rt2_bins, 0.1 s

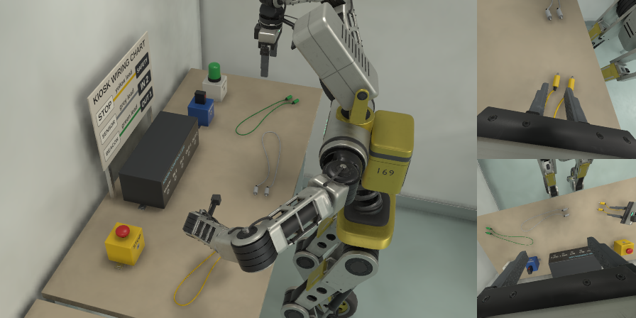R 313 -135 476, 0 0 -100, 0 100 0, 110. L 351 195 65, -22 -60 -76, -94 35 0, 30. Base. Camera 58 1185 1268, 19 -73 -66, -97 -26 1

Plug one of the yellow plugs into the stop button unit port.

0 128 128 128 128 128 128 0 127 126 125 128 128 128 185 128 128 128
